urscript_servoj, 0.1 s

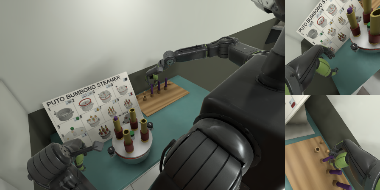R joints 82 45 -95 89 68 -45 28, 585 -191 928, -1 0 -100, 91 40 -1, 7, tips 15 35 124, 24 57 125, 6 58 125, -10 40 58, -21 40 53. L joints 8 25 33 126 49 -111 -22, 369 368 972, 0 0 -100, -93 36 0, 41, tips 15 -19 124, 23 -75 125, 6 -75 125, -10 -40 66, -22 -39 60. Torso joints 460. Base. Camera 11 356 1470, 61 -49 -62, -66 -75 -6
servoj([1.4270, 0.7933, -1.6593, 1.5451, 1.1803, -0.7884, 0.4938]) # right
rq_move(236) # right
set_thumb([0.015, 0.035, 0.124]) # right
set_index([0.024, 0.057, 0.125]) # right
set_middle([0.006, 0.058, 0.125]) # right
set_ring([-0.010, 0.040, 0.058]) # right
set_little([-0.021, 0.040, 0.053]) # right
servoj([0.1474, 0.4302, 0.5791, 2.2062, 0.8628, -1.9442, -0.3791]) # left
rq_move(147) # left
set_thumb([0.015, -0.019, 0.124]) # left
set_index([0.023, -0.075, 0.125]) # left
set_middle([0.006, -0.075, 0.125]) # left
set_ring([-0.010, -0.040, 0.066]) # left
set_little([-0.022, -0.039, 0.060]) # left
set_torso([0.460])
set_base([0.000, 0.000, 0.0000])

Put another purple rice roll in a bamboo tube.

servoj([1.4406, 0.7989, -1.6518, 1.5560, 1.1911, -0.8055, 0.4905]) # right
rq_move(255) # right
set_thumb([0.016, 0.042, 0.122]) # right
set_index([0.023, 0.054, 0.124]) # right
set_middle([0.006, 0.054, 0.123]) # right
set_ring([-0.010, 0.041, 0.057]) # right
set_little([-0.021, 0.040, 0.052]) # right
set_index([0.023, -0.074, 0.125]) # left
set_little([-0.021, -0.039, 0.060]) # left
set_base([0.000, 0.000, -0.0004])
